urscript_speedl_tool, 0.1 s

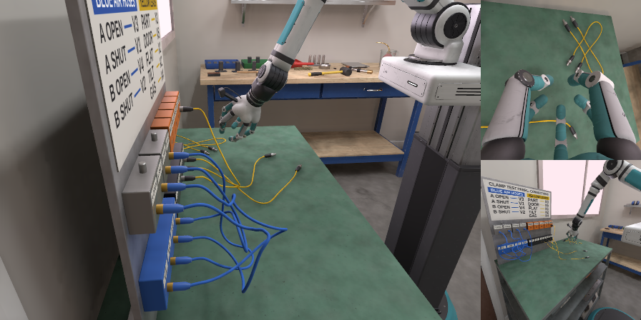R -30 382 996, -50 79 35, 76 21 61, 50, tips 0 -33 147, 31 -11 147, 19 27 147, -20 27 147, -31 -10 147. Base. Camera 520, 0 45 90, 100 -1 0

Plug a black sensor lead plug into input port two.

speedl(in_tool([0.088, -0.019, 0.213, -0.21, 0.00, 0.16]), a=5)
rq_move(174)
set_thumb([0.000, 0.000, 0.000])
set_index([0.000, 0.000, 0.000])
set_middle([0.000, 0.000, 0.000])
set_ring([0.000, 0.000, 0.000])
set_little([0.000, 0.000, 0.000])
set_base([0.000, 0.000, 0.00])
